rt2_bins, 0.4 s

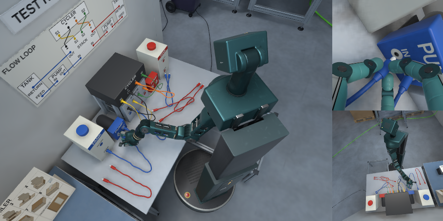R 322 478 872, 57 52 -63, 82 -45 36, 13, tips 0 -16 152, 9 5 149, -15 9 152. Base. Camera -275 332 2055, 49 -13 -86, -36 -93 -6

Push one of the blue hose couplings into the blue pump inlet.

0 134 133 128 127 130 129 255 128 128 128 128 128 128 128 128 128 128 128 128
